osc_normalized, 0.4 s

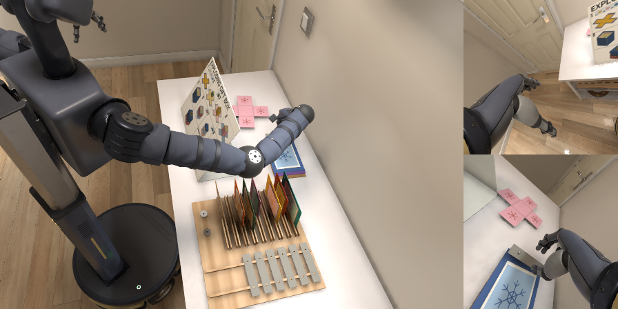R 669 -341 88, 5 2 -100, 64 77 5, 32, tips 15 23 125, 24 71 126, 6 71 125, -10 40 66, -21 39 59. L 317 374 342, 0 0 -100, -100 0 0, 96, tips 15 12 123, 21 -106 124, 4 -106 125, -13 -107 122, -28 -104 102. Base. Camera -168 -729 1002, 50 38 -78, 66 -75 6

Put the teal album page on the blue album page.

[-0.045, 0.010, -0.010, 0.000, 0.000, 0.000, 0.33, 0.000, 0.000, 0.000, 0.000, 0.000, 0.000, 0.000, 0.000, 0.000, 0.000, 0.000, 0.000, 0.000, 0.000, 0.000, 0.000, 0.000, 0.000, 0.000, 0.000, 0.000, -1.00, 0.000, 0.000, 0.000, 0.000, 0.000, 0.000, 0.000, 0.000, 0.000, 0.000, 0.000, 0.000, 0.000, 0.000, 0.000, 0.000, 0.000, 0.000]
